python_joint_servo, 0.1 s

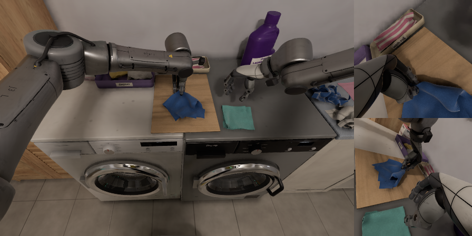R joints 106 70 -129 116 62 -9 42, 640 -228 108, 3 4 -100, 70 72 5, 39, tips 14 23 134, 25 79 135, 7 78 135, -11 79 132. L joints 87 26 -90 78 73 -66 75, 728 -19 45, -30 0 -95, -95 0 30, 0, tips 18 -47 132, 26 -61 135, 6 -60 135, -11 -57 131. Torso joints 706. Base. Head 0 49. Camera 135 -2 551, 66 0 -76, 0 -100 0
right.servo_j([1.842, 1.222, -2.257, 2.028, 1.083, -0.165, 0.734])
right.gripper.move(0.039)
right.move_thumb(0.014, 0.023, 0.134)
right.move_index(0.025, 0.079, 0.135)
right.move_middle(0.007, 0.078, 0.135)
right.move_ring(-0.011, 0.079, 0.132)
left.servo_j([1.514, 0.448, -1.572, 1.357, 1.275, -1.159, 1.316])
left.gripper.move(0.000)
left.move_thumb(0.018, -0.047, 0.132)
left.move_index(0.026, -0.061, 0.135)
left.move_middle(0.006, -0.060, 0.135)
left.move_ring(-0.011, -0.057, 0.131)
torso.move(0.706)
base.move(0.000, 0.000, 0.000)
head.move(0.000, 0.851)

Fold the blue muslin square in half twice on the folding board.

right.move_thumb(0.014, 0.022, 0.134)
right.move_ring(-0.011, 0.080, 0.132)
left.servo_j([1.504, 0.426, -1.558, 1.299, 1.327, -1.165, 1.258])
left.move_thumb(0.019, -0.063, 0.125)
left.move_index(0.023, -0.050, 0.131)
left.move_middle(0.007, -0.056, 0.132)
